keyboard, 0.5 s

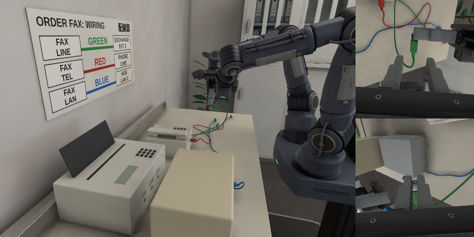R 136 266 909, -17 71 -69, 17 71 68, 7. L 164 226 852, 3 70 71, 17 -71 69, 34. Base. Camera 492, 1 34 94, 100 -2 0

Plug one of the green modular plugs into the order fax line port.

R> x7 L> d2 f10 w9
